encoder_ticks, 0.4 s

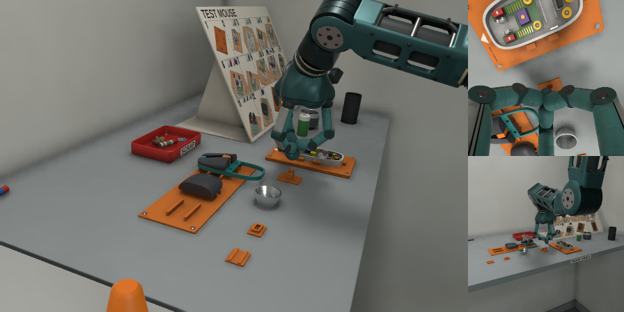R joints 41 2 97 -36 -72 -127, 305 -292 52, -4 -8 -100, 3 100 -8, 4, tips 0 -12 137, 5 3 134, -11 6 138. Torso joints 814. Base. Camera 633 317 307, -31 -87 -38, -95 30 8
2512,2071,3156,1638,1223,600,4,0,-12,137,5,3,134,-11,6,138,814,0,0,2048

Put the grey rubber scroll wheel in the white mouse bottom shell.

2583,2092,3156,1676,1228,554,0,0,-9,134,5,3,134,-5,3,134,814,0,0,2048
